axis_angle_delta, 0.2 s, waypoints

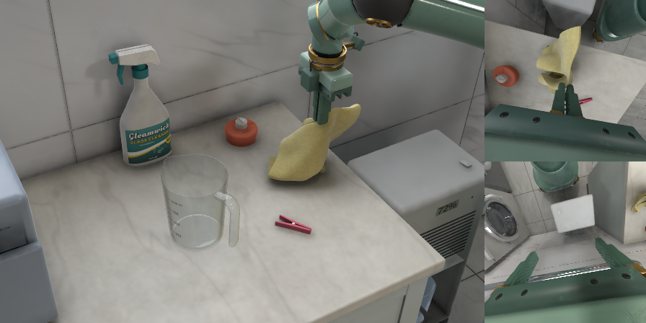R 458 6 1155, 0 0 -100, 0 100 0, 110. L 418 427 957, 0 0 -100, -100 0 0, 4. Camera -478 1116 1750, 67 -39 -63, -49 -87 1

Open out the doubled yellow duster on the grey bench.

right position: 0.0 0.0 0.0
left position: -3.5 -0.1 -2.1; rotation: 0.62 0.33 0.71 0.2; gripper: 0.0
